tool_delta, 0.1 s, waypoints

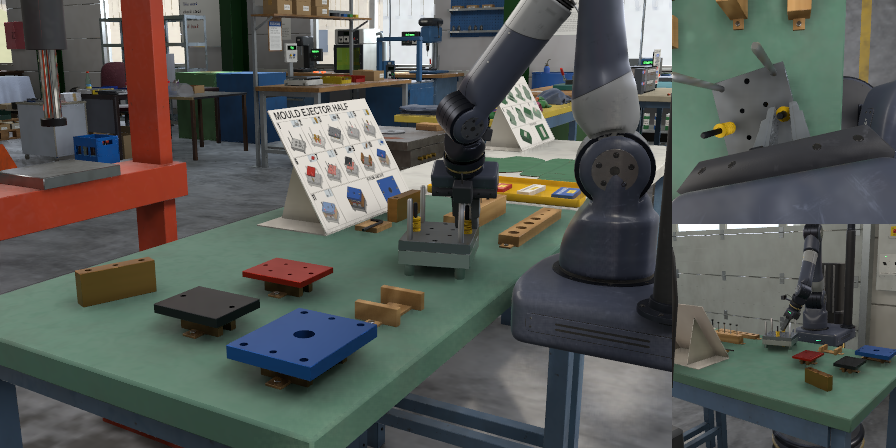R 234 312 1312, 14 88 46, 96 0 -28, 18. Base. Camera 1252, 0 23 97, 100 1 0

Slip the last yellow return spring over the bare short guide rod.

R499500501500500500493 B500501500
